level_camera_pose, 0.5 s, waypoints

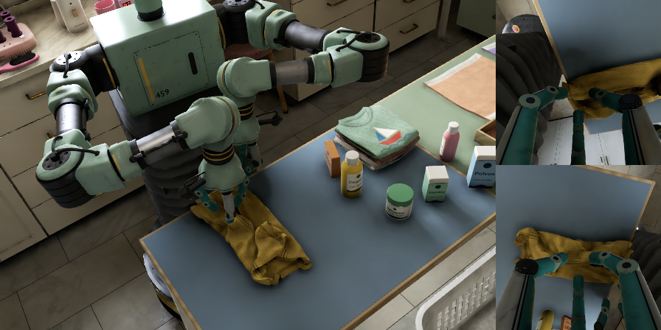R -142 774 666, -5 100 -3, -25 2 97, 38, tips 0 -27 147, 24 13 147, -24 14 146. L -122 804 820, -14 99 -9, 75 5 -66, 37, tips 0 27 146, 23 -13 147, -23 -13 146. Base. Camera 1704, -9 70 71, 99 12 0
R465693416495600497475502597038t500500500i500500500m500500500 L470701455486599491575505434037t500500500i500500500m500500500 B500500500

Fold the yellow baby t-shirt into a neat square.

R445696426514598510468495594038 L470701455486599491575505434038
